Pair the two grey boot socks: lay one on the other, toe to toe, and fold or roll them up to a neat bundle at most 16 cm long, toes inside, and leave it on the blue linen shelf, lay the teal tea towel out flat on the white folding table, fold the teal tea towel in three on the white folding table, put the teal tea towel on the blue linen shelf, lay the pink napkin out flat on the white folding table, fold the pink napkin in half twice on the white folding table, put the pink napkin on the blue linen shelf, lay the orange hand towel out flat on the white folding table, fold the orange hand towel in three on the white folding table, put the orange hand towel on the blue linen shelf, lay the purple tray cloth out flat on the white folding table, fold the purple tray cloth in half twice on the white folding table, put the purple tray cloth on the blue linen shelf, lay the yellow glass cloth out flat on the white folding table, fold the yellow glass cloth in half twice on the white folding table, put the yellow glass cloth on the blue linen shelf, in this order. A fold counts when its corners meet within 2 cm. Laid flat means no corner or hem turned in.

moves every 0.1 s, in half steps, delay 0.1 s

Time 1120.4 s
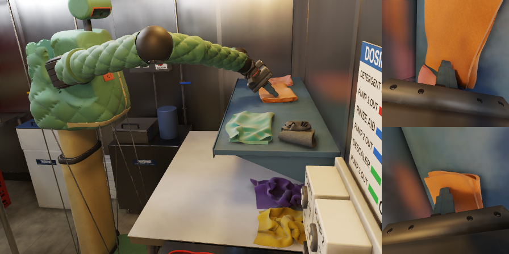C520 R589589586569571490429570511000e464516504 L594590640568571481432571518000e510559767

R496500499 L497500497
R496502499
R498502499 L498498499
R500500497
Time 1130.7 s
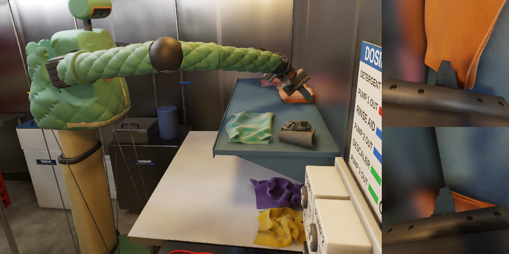C520 R620591567566575492426566509000e472525513 L617590633569570481432571518000e517560754

R490474494
R485474495
R480476496
R473476498
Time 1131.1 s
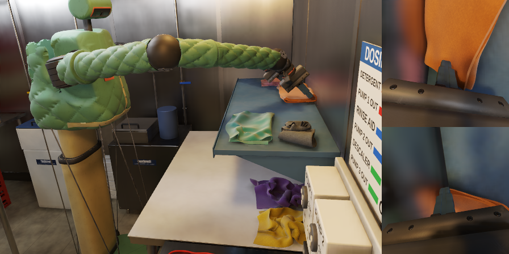C520 R618587566566575492426567509000e470523511 L617590633569570481432571518000e516560754

R466478497500502497500
R460480500
R458482503500502497500
R458482503
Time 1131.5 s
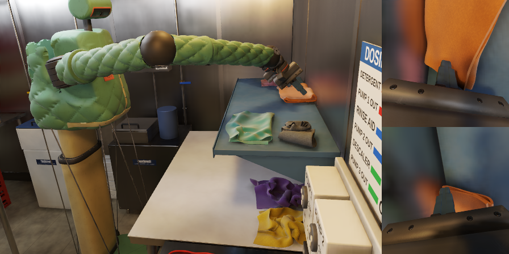C520 R612583567567574491427568509000e467519507 L617590633569570481432571518000e517560754

R459486505498502499500
R463488503
R467490501500502497500
R477492499e506502505
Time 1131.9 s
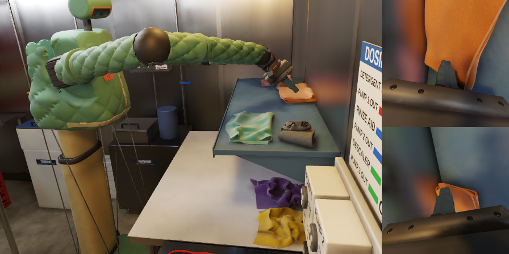C520 R604580568568573490428569510000e463516502 L617590633569570481432571518000e517560754

R484494500
hold
L496500499
R496498499
hold
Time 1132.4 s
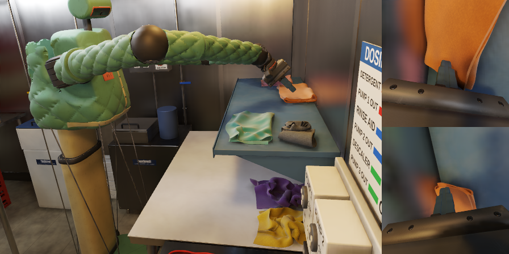C520 R602580568569572490429569510000e461514501 L617590633569570481432571518000e516560754

hold
R490498505
R484498510500502500500
R474500515
R468500520501500498500
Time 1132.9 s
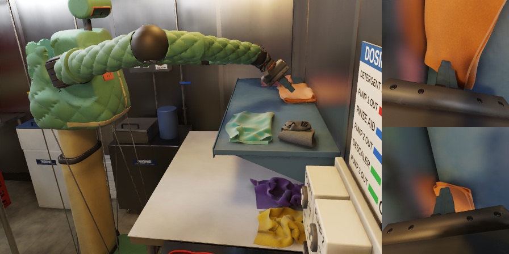C520 R600580569569572489429569511000e461514501 L617590633569570481432571518000e516560754

R465504523500500497500
R465506525
R472506523
R479506519
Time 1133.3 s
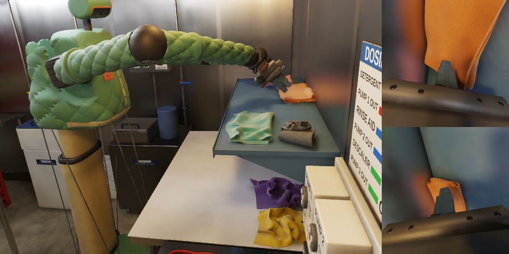C520 R594581574569571489430570511000e460514499 L617590633569570481432571518000e516560754

R485508511
R489512509
R492516509
R492518509
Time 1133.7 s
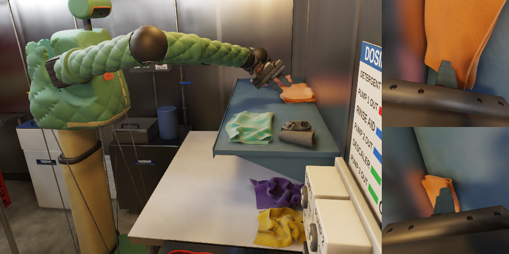C520 R591584577569571489430570511000e460515500 L617590633569570481432571518000e516560754

R494516508e515518516
R492516506
R493512505
R496506502
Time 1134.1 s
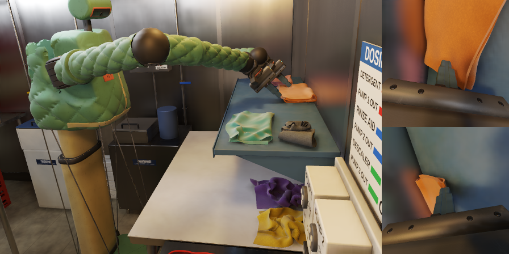C520 R590588579569571489430570510000e462517501 L617591633569570481432571518000e517561754

R500502500
R503498500
R504496498
R504496498
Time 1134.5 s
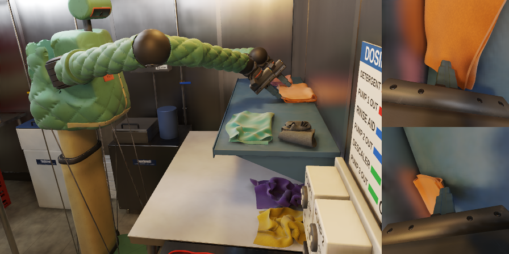C520 R591589580569571489430570511000e462518501 L617590633569570481432571518000e517561754

R508498497
R510498495
R512496495
R511496496
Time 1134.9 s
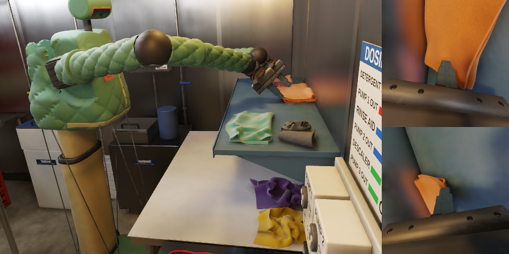C520 R593589579569571489430570510000e463518502 L617590633569570481432571518000e517561754

R510496498
R511496496
R510496495
R507496495
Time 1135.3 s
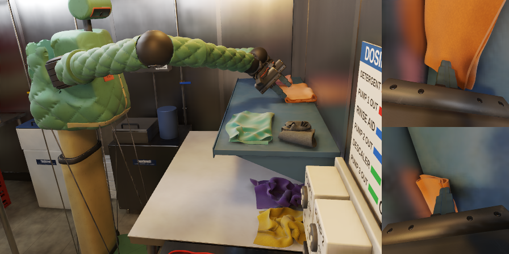C520 R596589579569571489430570510000e464519504 L617590633569570481432571518000e517561754

R505496497
R505498497
R505500497
R504500498
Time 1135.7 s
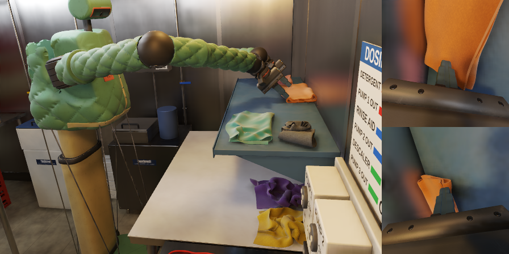C520 R598589579569571489430570511000e465519504 L617590633569570481432571518000e517561754

R504500498
R503502497e514512517
R501502498
R501500498
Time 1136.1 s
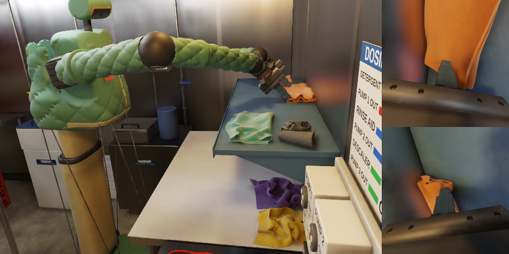C520 R600590578569571489430570511000e466520505 L617590633569570481432571518000e517561754

R498500499
R497500497
hold
hold
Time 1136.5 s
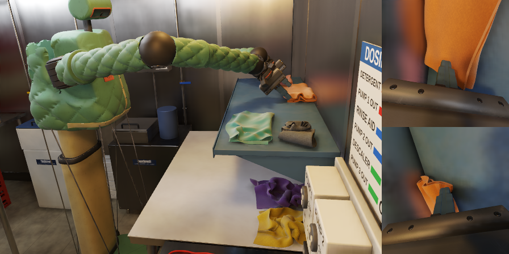C520 R600591578569571489430570511000e466520506 L617590633569570481432571518000e517561754

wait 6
R497500497 L497500497
R497502497 L497502497
R496504499
R496502499
R497502500
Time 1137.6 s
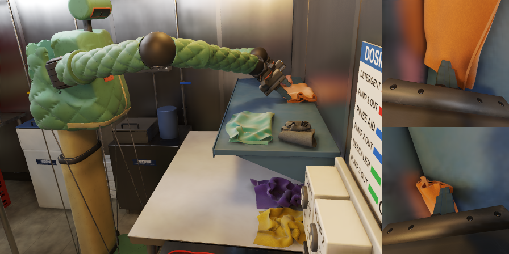C520 R600591578569571489430570511000e466520506 L617591633569570481432571518000e517561754

R498502499 L496502499
hold
L497502497
R497502497
hold
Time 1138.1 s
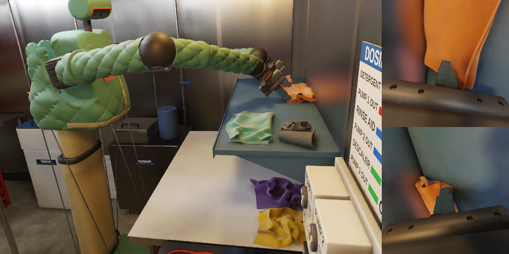C520 R600592578570571489430570510000e466521506 L617591633569570481432571518000e517561754

R496502499
R493502499 L496502499
R490502499
R487502500 L494502498
R486502501 L493502499
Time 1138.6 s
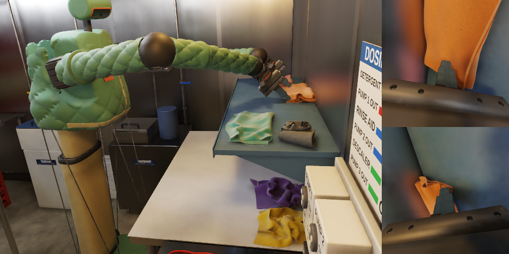C520 R600592578570571489430571510000e466521505 L617591633569570481432571518000e517561754

R483502501 L493502499
R480502502 L490502499
R479502503
R479502503 L492500501
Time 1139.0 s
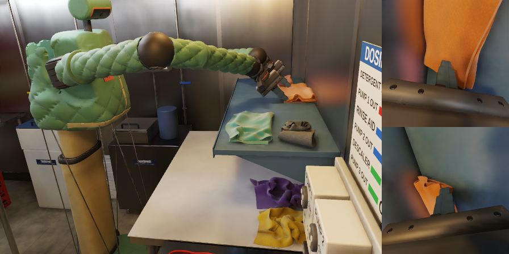C520 R597592579570571489430571510000e465520504 L616591634569570481432571518000e516561754

R480502502 L492502501
R479502500 L490502499
R479502500
R479502503 L491500498
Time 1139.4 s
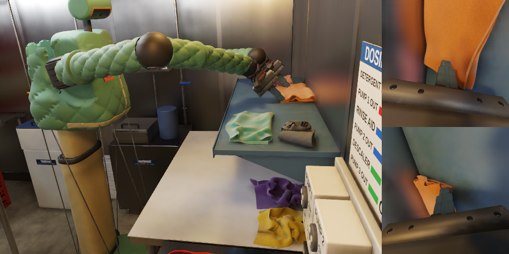C520 R593592580570571489430571510000e464520503 L615591634569570481432571518000e516561755

R480502502 L491502498
R480502502 L493502499
R483502501 L493500499
R486502501 L493502499
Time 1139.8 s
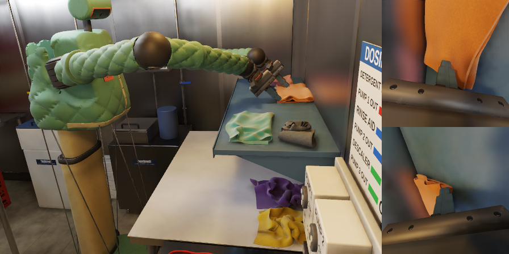C520 R590592581570571489430571510000e463520501 L615591634569570481432571518000e516561755

R487502500 L493502499
R490502499
hold
R494502498
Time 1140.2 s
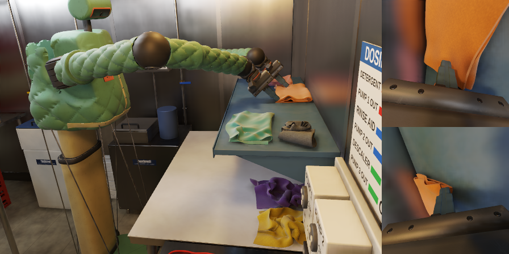C520 R588592581570571489430571510000e462520501 L614591634569570481432571518000e516561756

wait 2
R496492499500500500500
R493488499
R492480501502500501500
R493472499
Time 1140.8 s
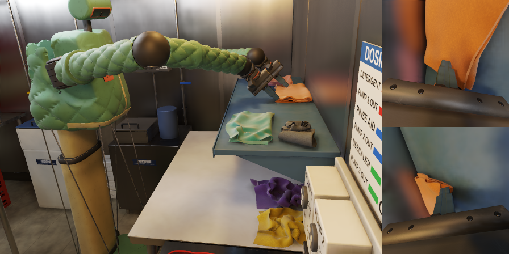C520 R588591581570571489430571510000e462519500 L614591634569570481432571518000e516561756

R497470497
R505476494
R518478491
R526478491
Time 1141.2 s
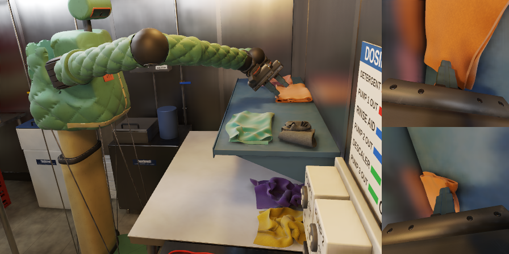C520 R589585580569571489430570511000e461517500 L614591634569570481432571518000e516561756

R530480489
R532484490
R529492491e523510528
R528496492
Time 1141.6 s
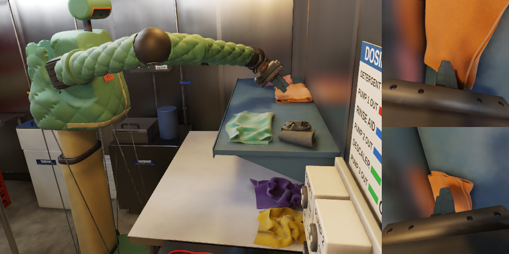C520 R597582579569571489429570511000e463516503 L614591634569570481432571518000e516561756

R529496491
R532496488 L496500499
R534496487
R532498490
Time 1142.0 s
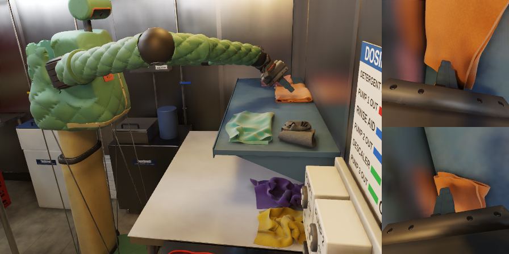C520 R604582577569571489430570511000e465517506 L614591634569570481432571518000e516561756

R526500494
R524500494
R515498495
R508498497
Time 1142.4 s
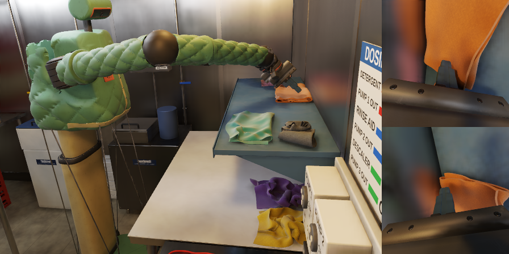C520 R611583575569571489429570511000e468519509 L614591634569570481432571518000e516561756

R503496497
hold
hold
hold
R487490497 L496492499
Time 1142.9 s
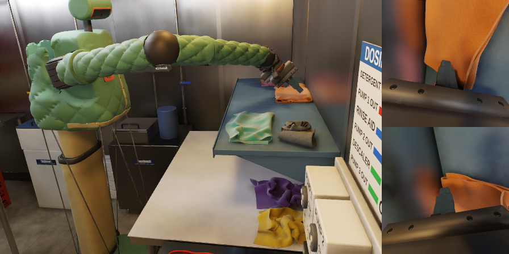C520 R612583575569571489430570511000e469519510 L614591634569570481432571518000e516561756

R476484498 L496484502
R466478497 L494472500
R460476497 L490462499
R459476496e495494493 L487462500
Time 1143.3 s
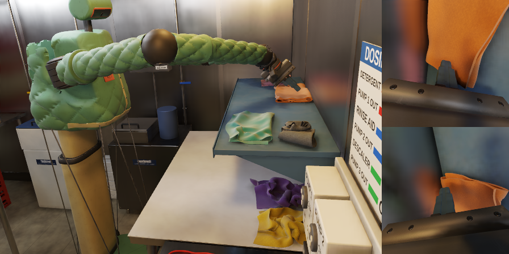C520 R608581575570571489430570511000e467518507 L614588634568570481432571518000e516560756

R459480496 L483468501
R454484495 L473470504
R450490491500500500500 L464472506
R445486490 L458470506
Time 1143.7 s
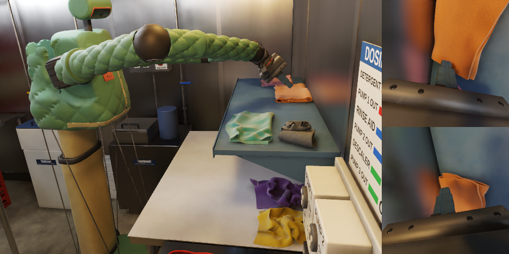C520 R599577574570571489430570511000e462514502 L611581635568570481432571518000e515557758

R442484488501500498500 L454472505
R442484488500500497500e480496480 L449474507
R445488487 L445476509e496494507
R451490490 L448478508501498498500
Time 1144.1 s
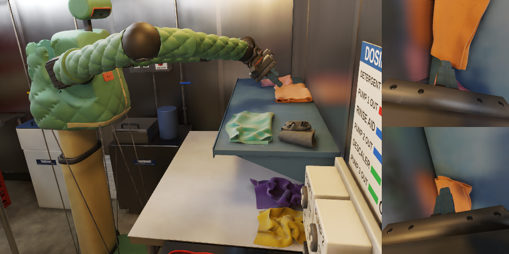C520 R588574572571570489431572511000e455511495 L601576637569570481432571518000e513556762

R459494489500500500500 L459482507
R471498491 L471490504500500500500
R484494491 L479492500
R490496497 L487494500
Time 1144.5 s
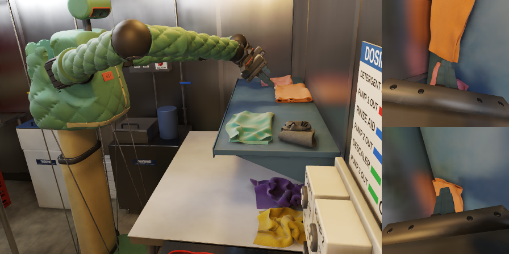C520 R579573570571569489431572510000e450510490 L592573639569570482433572518000e511554766

R494498498
hold
hold
hold
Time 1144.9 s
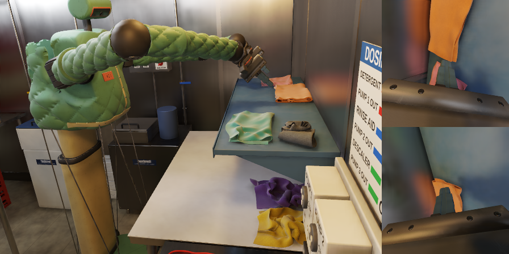C520 R579573570571570489431572510000e449509489 L591572639569570482432571518000e511554766

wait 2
L494498498
hold
L497496497
hold
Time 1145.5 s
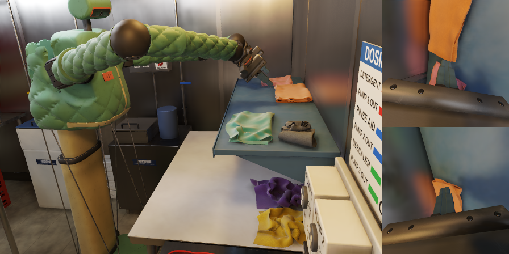C520 R578573570571570489431572510000e449509489 L591573639569570482432571518000e511554766

hold
R496498502500500497514
R498500506500500497511
R500506513500500494500
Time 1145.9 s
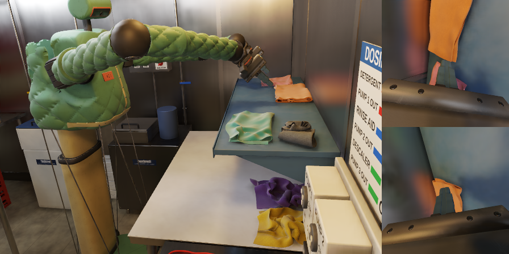C520 R578573570571569489432572510000e449509489 L591572639569570482432571518000e511554766

R500510518499500492516
R499514523499500492500
R499516528498500490517
R499518528498500490500
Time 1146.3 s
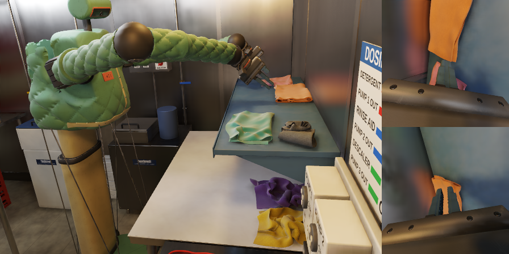C520 R579575574575566489435575510015e451512491 L591572639569570482432571518000e511554766

R501520527499500489500
R502518520499500492500
R503518515498500493500
R508518509499500492500
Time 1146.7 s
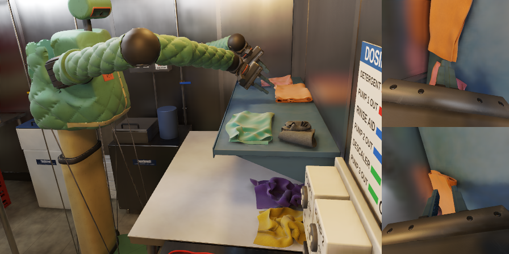C520 R580580580579560488440580509028e455516493 L591572639569570482432571518000e511554766

R513522506500500494505e523528519
R520520501500500494500
R524512500
R525504495500500497497
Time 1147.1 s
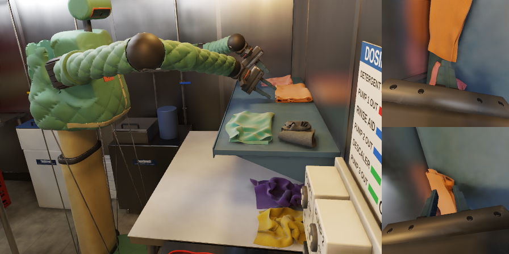C520 R584585582582556487444583509033e458520496 L591573639569570482432571518000e511555766

R525498492
R519496493
R512496495
hold
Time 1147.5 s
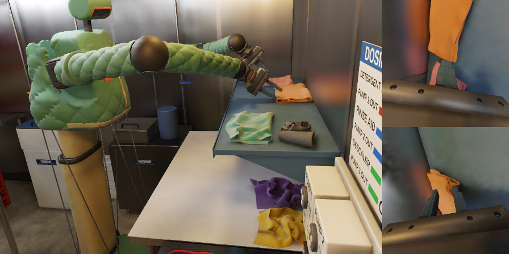C520 R590586581582556487445583508030e460522498 L591572639569570482432571518000e511554766

hold
hold
R497500497500498503500e512502513
R498504496502498507500
R500504497502500507500
